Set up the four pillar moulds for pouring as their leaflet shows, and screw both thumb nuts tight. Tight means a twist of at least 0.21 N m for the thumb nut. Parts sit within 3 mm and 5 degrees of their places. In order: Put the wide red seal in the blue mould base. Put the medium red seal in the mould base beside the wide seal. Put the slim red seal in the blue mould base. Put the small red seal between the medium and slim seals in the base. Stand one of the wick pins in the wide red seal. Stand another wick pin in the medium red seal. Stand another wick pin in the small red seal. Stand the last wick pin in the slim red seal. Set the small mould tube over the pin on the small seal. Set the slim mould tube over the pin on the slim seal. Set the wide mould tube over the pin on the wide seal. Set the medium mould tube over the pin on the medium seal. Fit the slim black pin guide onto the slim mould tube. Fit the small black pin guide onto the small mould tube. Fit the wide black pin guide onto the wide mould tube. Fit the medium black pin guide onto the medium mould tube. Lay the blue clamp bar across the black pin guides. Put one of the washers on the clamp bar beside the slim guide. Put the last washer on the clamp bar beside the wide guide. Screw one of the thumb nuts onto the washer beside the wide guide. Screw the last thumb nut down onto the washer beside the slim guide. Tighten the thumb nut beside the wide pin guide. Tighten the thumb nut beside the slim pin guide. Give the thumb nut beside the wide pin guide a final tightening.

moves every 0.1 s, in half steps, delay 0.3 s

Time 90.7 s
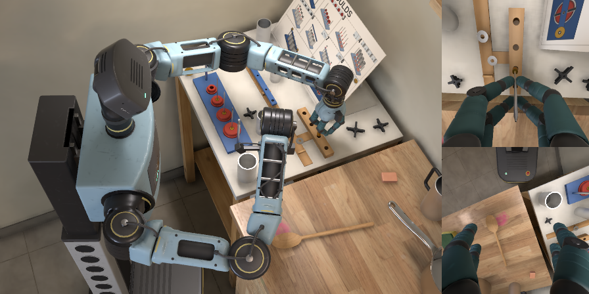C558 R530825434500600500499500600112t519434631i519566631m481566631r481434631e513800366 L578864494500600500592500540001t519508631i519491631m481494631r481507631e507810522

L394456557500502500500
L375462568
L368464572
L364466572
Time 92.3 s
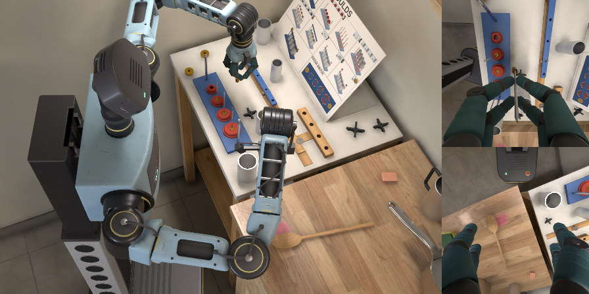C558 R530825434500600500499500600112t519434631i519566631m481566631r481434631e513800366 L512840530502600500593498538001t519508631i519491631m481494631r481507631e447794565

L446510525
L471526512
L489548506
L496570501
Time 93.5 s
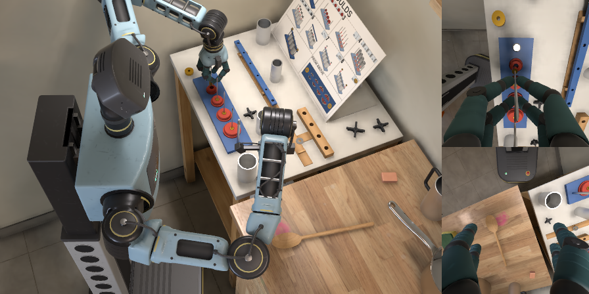C558 R530825434500600500499500600112t519434631i519566631m481566631r481434631e513800366 L494859540500600500593500537001t519508631i519491631m481494631r481507631e423785561

hold
L500508498
L502514498
L502520498
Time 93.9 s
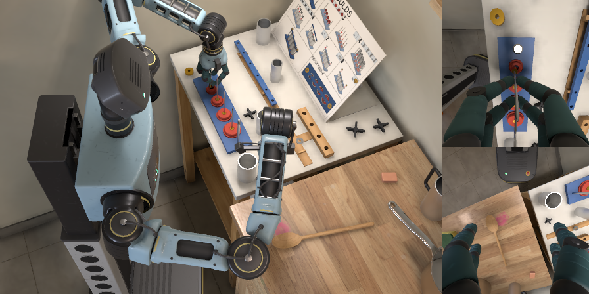C558 R530825434500600500499500600112t519434631i519566631m481566631r481434631e513800366 L494861540501600500593499537001t519508631i519491631m481494631r481507631e423784561

L502522498
L500526498
L498528498e513512505
L496522497
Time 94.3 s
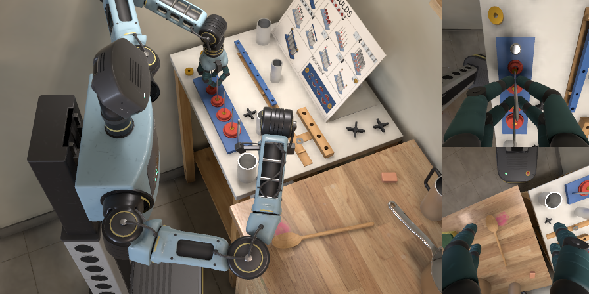C558 R530825434500600500499500600112t519434631i519566631m481566631r481434631e513800366 L494864540500600500593500537001t519508631i519491631m481494631r481507631e424785561

hold
hold
hold
hold
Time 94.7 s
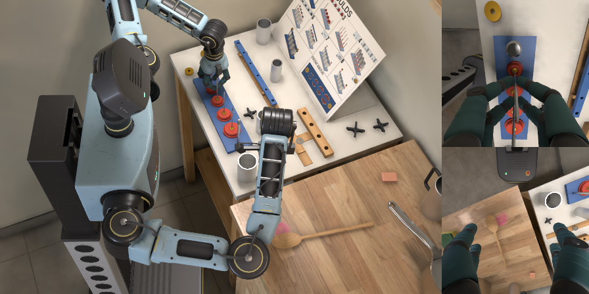C558 R530825434500600500499500600112t519434631i519566631m481566631r481434631e513799366 L494868540500600500593500537001t519508631i519491631m481494631r481507631e426786562

hold
hold
hold
L500500498
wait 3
L498498500
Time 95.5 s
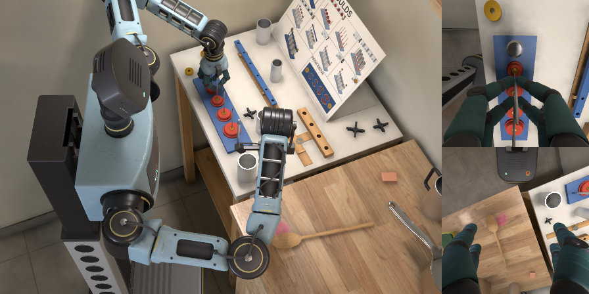C558 R530825434500600500499500600112t519434631i519566631m481566631r481434631e513799366 L494868540501600500593499537001t519508631i519491631m481494631r481507631e426786562

hold
hold
Li500501500m500501500r500499500
Lt500499500i500501500m500499500r500499500
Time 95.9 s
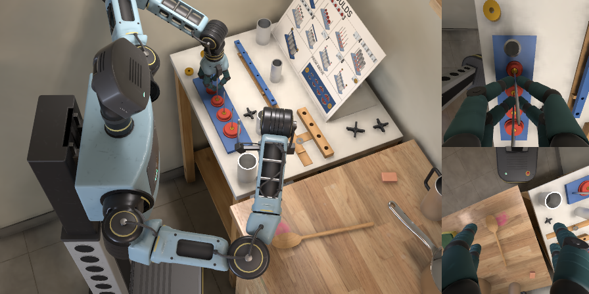C558 R530825434500600500499500600112t519434631i519566631m481566631r481434631e513799366 L495868540501600500593499537001t519508631i519491631m481494631r481507631e426786562

Lt500502500i500498500m500498500r500502500
Lt500505500i500496500m500496500r500504500
Lt500507500i500493500m500492500r500507500
Li500495500
Lt500503500i500498500m500495500
Lm500498499
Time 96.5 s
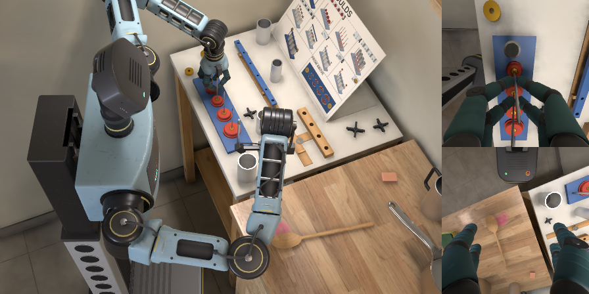C558 R530825434500600500499500600112t519434631i519566631m481566631r481434631e513799366 L495868540501600500593499537004t519510631i519490631m481492632r481509632e426786562

L498488498
L498466498
L498434498
L498400498
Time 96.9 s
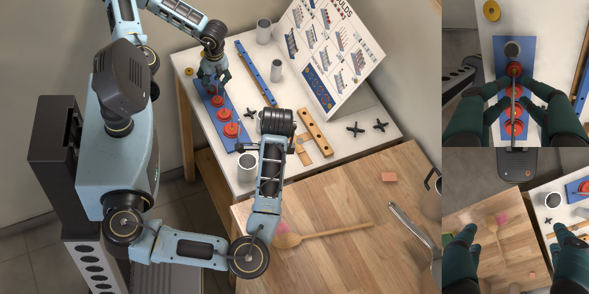C558 R530825434500600500499500600112t519434631i519566631m481566631r481434631e513799366 L495868540501600500593499537013t519515631i519485631m481485632r481514632e426786562

L501370496
L504348491e495508497
L525368470
L559422441
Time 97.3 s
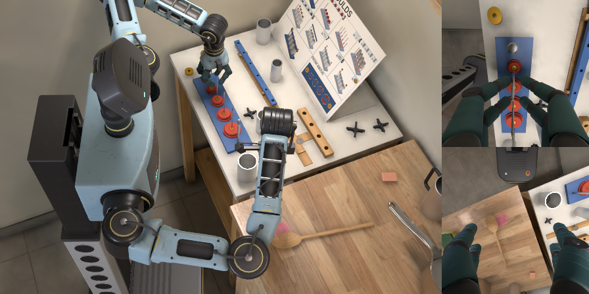C558 R530825434500600500499500600112t519434631i519566631m481566631r481434631e513799366 L495860540501600500593499537013t519515631i519486631m481485631r481515632e423785561

L589484417
L611534401500500502500
L616560394
L615572389
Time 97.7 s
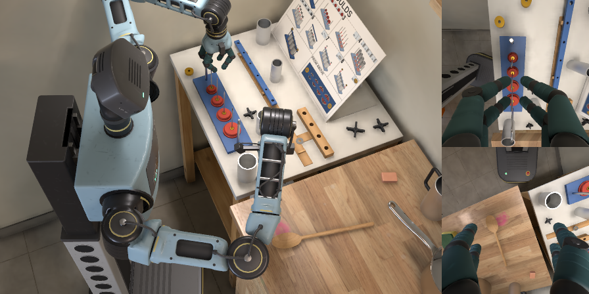C558 R530825434500600500499500600112t519434631i519566631m481566631r481434631e513800366 L498840537501600500593499537013t519515631i519486631m481485631r481515632e426787562

L607572392
L599566400
L582560419
L559552441
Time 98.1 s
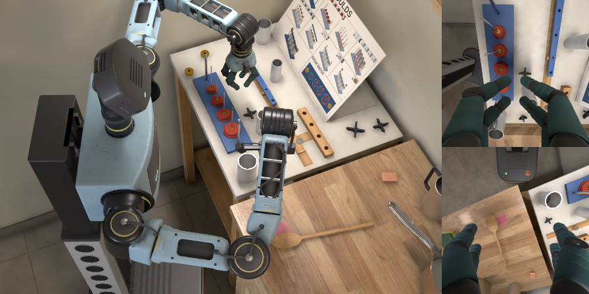C558 R530825434500600500499500600112t519434631i519566631m481566631r481434631e513800366 L516847523499600500593501537013t519515631i519486631m481485631r481515632e453797565

L536540463
L517524479
hold
hold
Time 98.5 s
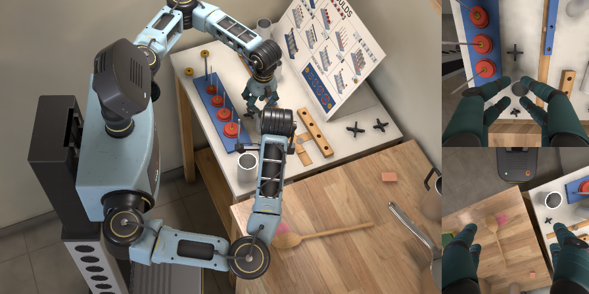C558 R530825434500600500499500600112t519434631i519566631m481566631r481434631e513799366 L530857509499600500593501537013t519515631i519486631m481485631r481515632e472807558

hold
hold
L500506498t500511499i500488500m500489500r500512499e502496500
L500514498t500514499i500485500m500486500r500514499
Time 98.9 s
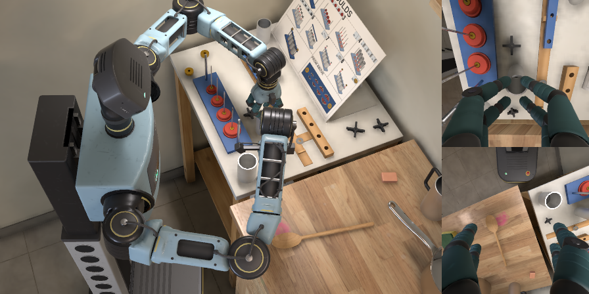C558 R530825434500600500499500600112t519434631i519566631m481566631r481434631e513799366 L532860507500600500593500537013t519515631i519486631m481485631r481515632e475809557

L500520500t500512500
L500524500r500507500
L500528498
L500530498
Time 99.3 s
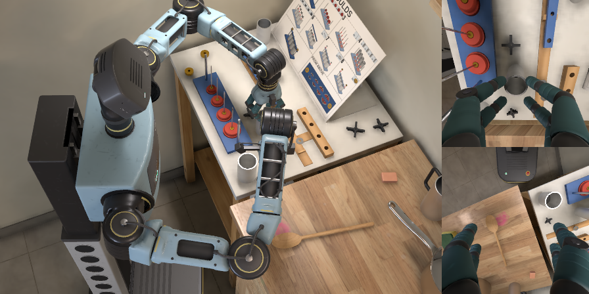C558 R530825434500600500499500600112t519434631i519566631m481566631r481434631e513800366 L533861507500600500593500537033t519525631i519476631m481476631r481524631e475809557

L498532498
L498530500
L498522500
hold
